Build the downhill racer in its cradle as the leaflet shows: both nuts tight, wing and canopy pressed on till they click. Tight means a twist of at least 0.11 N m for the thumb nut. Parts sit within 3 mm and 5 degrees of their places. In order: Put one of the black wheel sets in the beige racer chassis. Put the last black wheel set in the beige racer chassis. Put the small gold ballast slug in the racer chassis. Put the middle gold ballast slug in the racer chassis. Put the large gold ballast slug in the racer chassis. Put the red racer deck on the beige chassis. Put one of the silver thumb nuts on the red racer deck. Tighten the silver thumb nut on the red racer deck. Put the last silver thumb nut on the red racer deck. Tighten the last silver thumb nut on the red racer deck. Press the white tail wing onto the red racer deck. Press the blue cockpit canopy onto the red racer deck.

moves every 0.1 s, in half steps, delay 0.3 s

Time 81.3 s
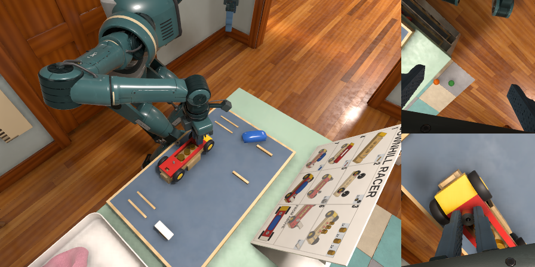C554 R498671367500600500523500403016e426598355 L527626463500600500520500598110e538597533

R499500502500612500500
R499500502500612500500
R500500500500612500500
R500500500500612500500
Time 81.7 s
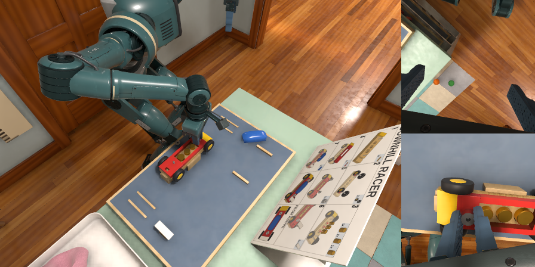C554 R498671367500600499444500417016e428592357 L527626463500600500520500598110e538597533

R500500500500614500500
R500500500500614500500
R500500500500612500500
R500500500500612500500
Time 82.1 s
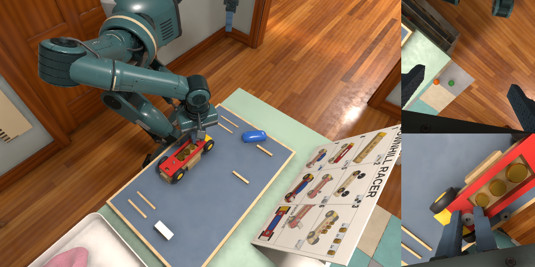C554 R498671367500600500401500486016e430585361 L527626463500600500520500598110e538597533

R500500500500612500500
R500500500500604500500
R500500500500566500500
hold
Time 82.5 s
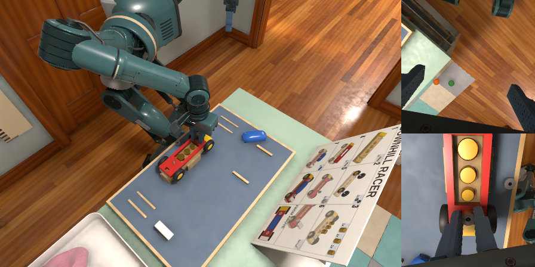C554 R498671367500600500424500565016e434577366 L527626463500600500520500598110e538597533

R500500500500504500500
hold
hold
R500500500500500500515
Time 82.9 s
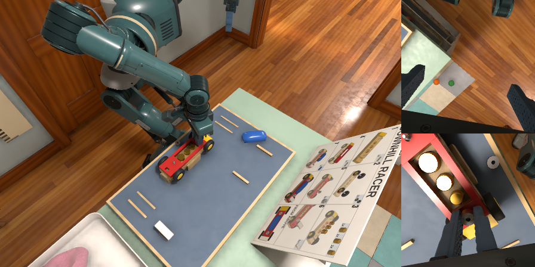C554 R498671367500600500455500589016e436574368 L527626463500600500520500598110e538597533

R500500500500500500509
hold
hold
hold
hold
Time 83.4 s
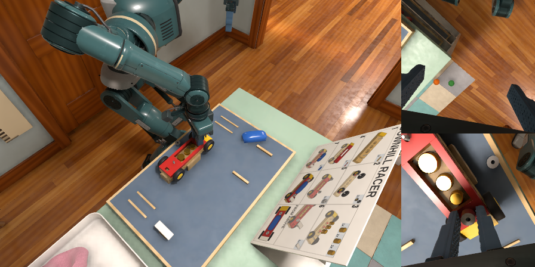C554 R498671367500600500455500589031e436574368 L527626463500600500520500598110e538597533

hold
hold
R500500500500492500500
R500500500500452500500
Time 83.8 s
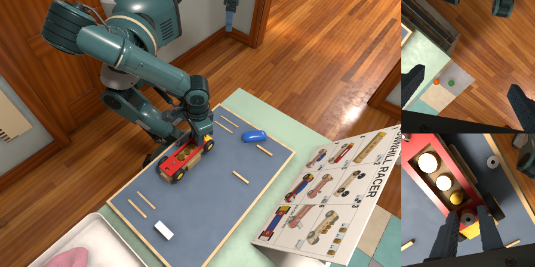C554 R498671367500600500455500589025e436574368 L527626463500600500520500598110e538597533

R500500500500412500500
R500500500500392500500
R500500500500388500500
R500500500500388500500
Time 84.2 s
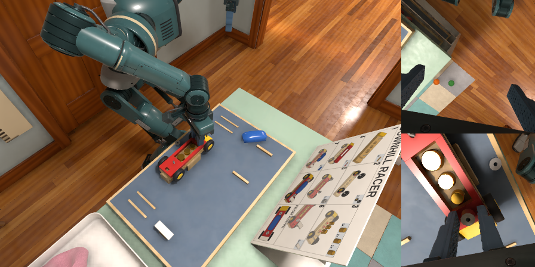C554 R498671367500600500435500576025e434577365 L527626463500600500520500598110e538597533

R500500500500388500500
R498500499500388500500
R498500499500388500500
R500500500500388500500
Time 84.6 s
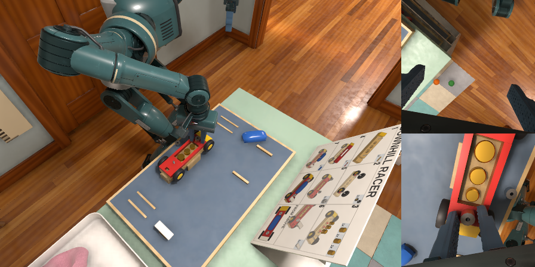C554 R498671367500600500400500504025e430586360 L527626463500600500520500598110e538597533

R500500500498388499500
R500500500498388499500
R500500500500388500500
R502500501500388500500
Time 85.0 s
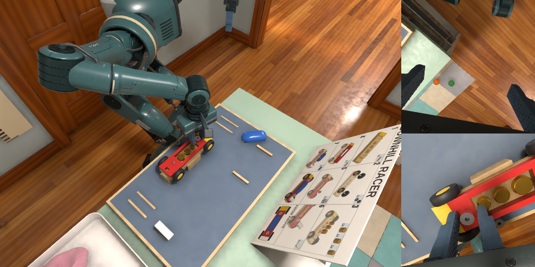C554 R498671367500600500423500436025e428591358 L527626463500600500520500598110e538597533

R502502501500388500500
R500502500500386500500
R500500500500388500500
R500498500500388500500
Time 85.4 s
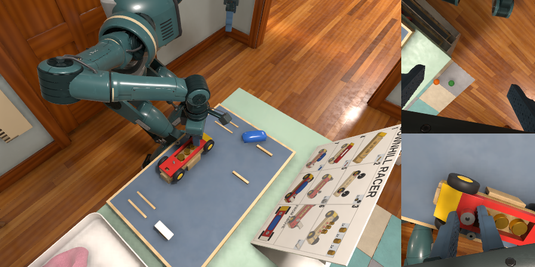C554 R498671367501600500506500400025e426599355 L527626463500600500520500598110e538597533

R500500500500388500500
R500500500500388500500
R500500500499386502500
R500500500500386500500
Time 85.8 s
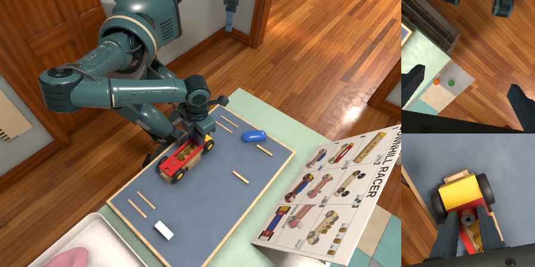C554 R498671367501600500578500437025e425603353 L527626463500600500520500598110e538597533

R500500500500388500500
R500500500500388500500
R500500500500388500500
R501500498500388500500
